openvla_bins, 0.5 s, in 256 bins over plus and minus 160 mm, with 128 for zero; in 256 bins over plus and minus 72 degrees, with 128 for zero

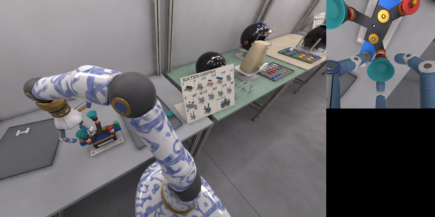R -367 114 551, 0 68 73, 43 66 -62, 58, tips 0 -37 146, 32 19 146, -32 18 146. Base. Head -30 47. Camera 657, 0 -68 -73

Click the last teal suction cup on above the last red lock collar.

160 98 121 128 142 143 104 128 128 128 128 128 128 128 128 128 128 128 128 128 128
